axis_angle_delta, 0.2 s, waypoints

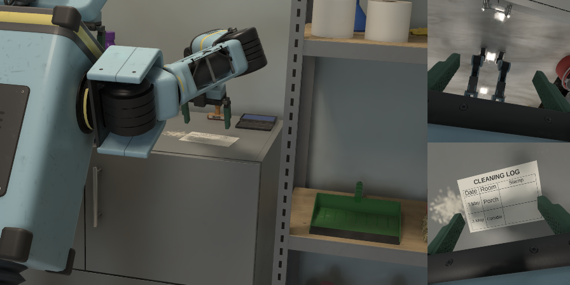R 697 -262 906, 38 -3 -93, -11 -99 -1, 110. L 432 11 1099, 0 0 -100, 0 -100 0, 110. Camera -1193 -699 1380, 94 21 -27, 23 -97 4

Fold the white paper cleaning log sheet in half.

right position: 1.2 -0.3 -2.2; rotation: -0.09 -0.20 -0.98 0.4
left position: 0.0 0.0 0.0
